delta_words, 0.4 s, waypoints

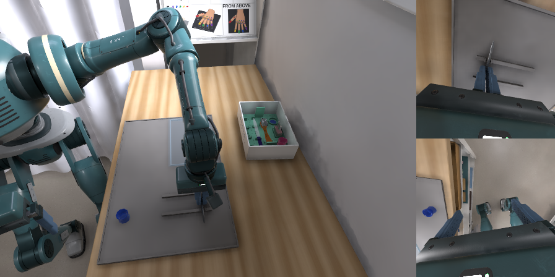R -373 473 171, 0 100 0, -89 0 -46, 110. L -13 541 304, 0 100 0, -99 0 -12, 5. Base. Camera 565, 1 72 70, 100 -1 0

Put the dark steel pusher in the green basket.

L right 4 up 69 away 5 tipaway 0 close 4 B500500500
